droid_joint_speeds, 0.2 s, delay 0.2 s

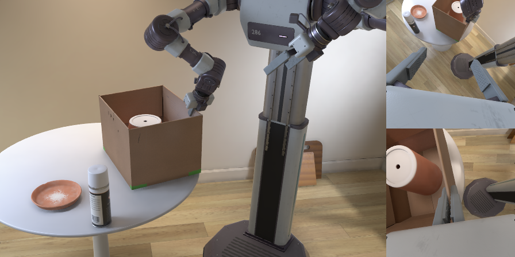R joints 77 13 -139 125 -76 -13 143, 212 -278 228, -27 -50 -82, -88 47 0, 4. L joints 81 62 -56 122 -74 34 -119, 406 161 561, -7 -69 -72, -98 16 -6, 104. Torso joints 941. Camera 1520 605 905, -75 -50 -42, -56 83 3

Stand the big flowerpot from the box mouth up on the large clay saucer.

[-0.10, -0.50, 0.00, 0.03, 0.02, 0.09, 0.40, 0.99, 0.00, 0.00, 0.00, 0.00, 0.00, 0.00, -0.01, 0.00, 0.001]
